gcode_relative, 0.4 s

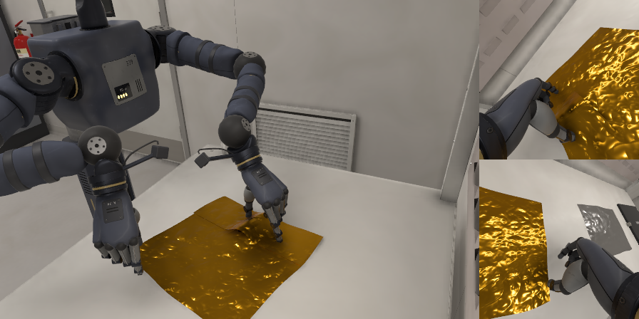R 438 -346 905, -9 16 -98, 67 -72 -18, 34, tips 15 13 125, 15 80 126, 6 44 74, -10 41 66, -21 39 59. L 598 -125 865, 1 -1 -100, -92 40 -1, 65, tips 16 9 123, 16 -97 126, 6 -44 74, -10 -40 66, -21 -39 60. Camera 884 -657 1381, -46 74 -49, 87 49 -8

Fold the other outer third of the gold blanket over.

T1 G91 G1 X-2.4 Y1.4 Z-4.0 A3.5 B4.0 C-14.2 S36.0
T1 M100 (thumb) 0.0 -0.9 0.0
T1 M100 (index) 0.0 1.0 0.0
T2 G91 G1 X0.0 Y0.0 Z0.0 A0.0 B0.0 C0.0 S63.0
